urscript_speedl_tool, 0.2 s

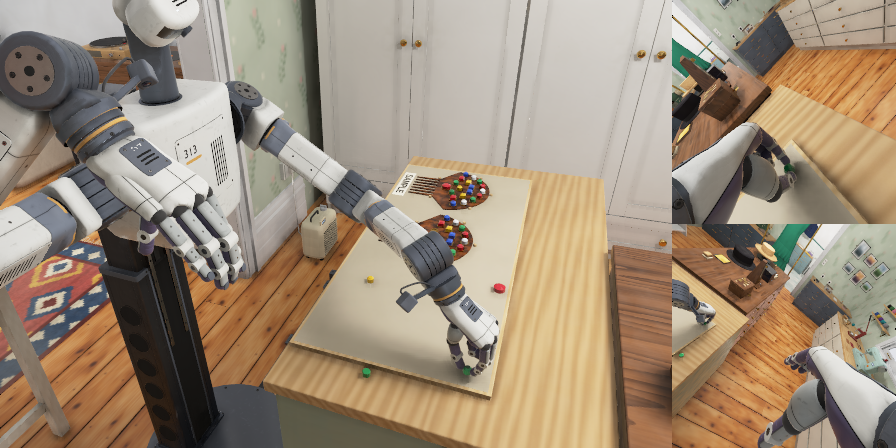R -174 317 469, 0 100 0, 93 0 -38, 96, tips 15 -12 123, 21 106 124, 4 106 125, -13 107 122, -28 104 102. L 213 723 677, 0 100 0, -79 0 61, 3, tips 15 -33 124, 16 -59 125, 6 -44 71, -10 -41 63, -21 -40 56. Base. Camera 759, -2 52 86, 100 4 0

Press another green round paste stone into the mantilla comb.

speedl(in_tool([0.000, 0.000, 0.000, 0.00, 0.00, 0.00]), a=5) # right
rq_move(0) # right
set_thumb([0.000, 0.000, 0.000]) # right
set_index([0.000, 0.000, 0.000]) # right
set_middle([0.000, 0.000, 0.000]) # right
set_ring([0.000, 0.000, 0.000]) # right
set_little([0.000, 0.000, 0.000]) # right
speedl(in_tool([-0.071, 0.052, -0.066, 0.00, 0.00, 0.00]), a=5) # left
rq_move(255) # left
set_thumb([0.000, 0.000, 0.000]) # left
set_index([0.000, 0.000, 0.000]) # left
set_middle([0.000, -0.001, -0.009]) # left
set_ring([0.000, 0.000, -0.007]) # left
set_little([-0.004, -0.001, -0.006]) # left
set_base([0.000, 0.000, 0.00])
